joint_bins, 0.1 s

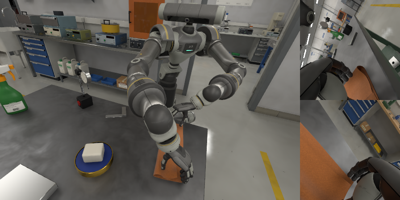R joints 96 44 -68 41 96 -73 -68, 755 -408 31, -1 -20 -98, 53 83 -18, 48, tips 13 9 105, 18 70 105, 4 70 105, -11 70 102, -23 72 92. L joints 94 -3 -87 70 107 -43 -71, 561 -280 30, 18 -38 -91, 53 82 -23, 48, tips 12 -9 105, 18 -70 105, 3 -69 106, -10 -70 102, -23 -72 92. Torso joints 181. Camera 953 -603 453, -76 37 -53, 40 91 6

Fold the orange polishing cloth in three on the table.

124 134 133 135 135 131 128 153 128 128 128 128 128 128 128 128 128 128 128 128 128 128 128 135 119 125 115 130 116 131 152 128 128 128 128 128 128 128 128 128 128 128 128 128 128 128 128
